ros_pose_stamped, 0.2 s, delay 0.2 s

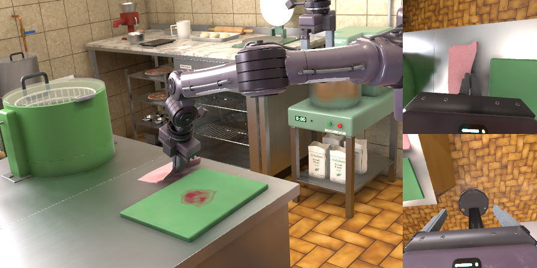R 374 31 1152, 0 0 -100, 0 -100 0, 110. L 605 377 906, 40 -21 -89, -91 0 -41, 2. Camera -352 1247 1443, 66 -67 -33, -73 -68 -9
right_pose: {position: {x: 0.3738, y: 0.0313, z: 1.1518}, orientation: {x: 1.000, y: 0.000, z: -0.001, w: 0.001}}
right_gripper: {position: 0.1100}
left_pose: {position: {x: 0.6049, y: 0.3766, z: 0.9058}, orientation: {x: -0.673, y: 0.702, z: -0.220, w: 0.074}}
left_gripper: {position: 0.0024}

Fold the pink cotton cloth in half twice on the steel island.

right_pose: {position: {x: 0.3747, y: 0.0305, z: 1.1515}, orientation: {x: 1.000, y: 0.000, z: 0.000, w: 0.001}}
left_pose: {position: {x: 0.6009, y: 0.3763, z: 0.9156}, orientation: {x: -0.673, y: 0.702, z: -0.219, w: 0.073}}
left_gripper: {position: 0.0284}
